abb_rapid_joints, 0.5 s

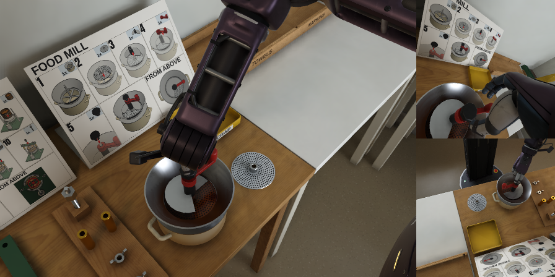R joints 97 6 -132 103 67 -81 153, 464 -41 251, 0 0 -100, 66 -75 0, 50, tips 13 9 104, 20 71 105, 5 71 105, -8 34 55, -18 33 50. Torso joints 915. Base. Camera 189 223 804, 39 -47 -79, -77 -64 0
MoveAbsJ [96.8,5.9,-131.7,102.8,66.8,-80.5,153.3], vmax, fine, tool0;
g_MoveTo 49.6;
Set_thumb [12.6,8.7,104.1];
Set_index [19.7,70.8,105.3];
Set_middle [5.2,71.0,105.3];
Set_ring [-8.4,33.9,55.2];
Set_little [-18.1,32.8,49.6];
Set_torso [914.8];
Set_base [0.0,0.0,0.0];

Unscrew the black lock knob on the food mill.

MoveAbsJ [94.3,0.7,-133.6,91.7,79.6,-81.3,162.2], vmax, fine, tool0;
g_MoveTo 49.8;
Set_thumb [12.6,8.3,104.1];
Set_index [19.8,70.3,105.1];
Set_middle [5.2,70.8,105.3];
Set_ring [-8.6,34.2,55.3];
Set_little [-18.1,32.8,49.4];
Set_torso [915.7];
Set_base [-0.1,-0.2,0.0];
